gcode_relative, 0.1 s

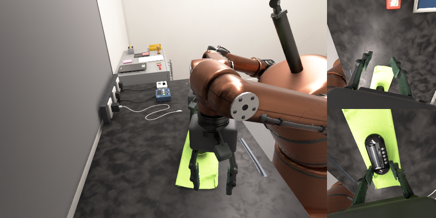R 665 209 58, -1 -1 -100, 95 -30 0, 55. L 711 549 151, 0 0 -100, 95 -31 0, 65. Camera 813 932 580, 0 -88 -48, -99 6 -10

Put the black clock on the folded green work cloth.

T1 G91 G1 X0.3 Y1.5 Z-6.3 A0.0 B0.0 C0.0 S45.7
T2 G91 G1 X0.2 Y-0.1 Z0.0
